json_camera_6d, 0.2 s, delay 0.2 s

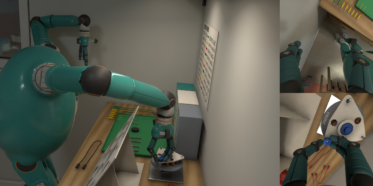R 79 249 1154, -6 95 31, 92 -6 38, 16, tips 0 -17 146, 12 17 147, -12 16 147. L -336 -196 1787, -7 95 31, 34 32 -89, 126, tips 0 75 145, 12 -74 147, -12 -74 147. Base. Camera 691, 7 -95 -31
{"right": {"position": [0.079, 0.249, 1.154], "rotation": [-0.379, -0.312, 0.871, 0.923, -0.062, 0.380], "gripper": 0.016, "thumb": [0.000, -0.017, 0.146], "index": [0.012, 0.017, 0.147], "middle": [-0.012, 0.016, 0.147]}, "left": {"position": [-0.336, -0.196, 1.787], "rotation": [0.939, -0.048, 0.341, 0.338, 0.317, -0.886], "gripper": 0.126, "thumb": [0.000, 0.075, 0.145], "index": [0.012, -0.074, 0.147], "middle": [-0.012, -0.074, 0.147]}, "base": [0.000, 0.000, 0.000]}

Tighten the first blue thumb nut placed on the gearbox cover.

{"right": {"position": [0.079, 0.250, 1.156], "rotation": [0.347, -0.269, 0.898, 0.936, 0.166, -0.312], "gripper": 0.000, "thumb": [0.000, -0.006, 0.142], "index": [0.012, 0.009, 0.144], "middle": [-0.012, 0.008, 0.144]}, "left": {"position": [-0.337, -0.196, 1.787], "rotation": [0.939, -0.048, 0.341, 0.338, 0.317, -0.886], "gripper": 0.126, "thumb": [0.000, 0.075, 0.145], "index": [0.012, -0.074, 0.147], "middle": [-0.012, -0.074, 0.147]}, "base": [0.000, 0.000, 0.000]}
